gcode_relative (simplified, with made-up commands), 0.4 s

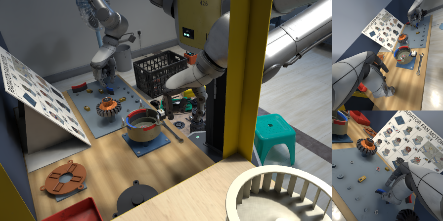R 471 -178 56, 0 0 -100, 100 10 0, 12, tips 15 30 134, 17 70 135, 7 47 80, -11 43 71. L 550 321 166, 0 0 -100, -58 82 0, 31, tips 13 -18 134, 16 -83 135, 7 -47 80, -11 -44 71. Base. Camera 930 704 553, -53 -63 -56, -72 69 -8

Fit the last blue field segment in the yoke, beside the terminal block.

T1 G91 G1 X1.1 Y0.6 Z-0.7 A0.0 B0.0 C0.0 S12.3
T2 G91 G1 X0.0 Y0.0 Z0.0 A0.0 B0.0 C0.0 S30.6
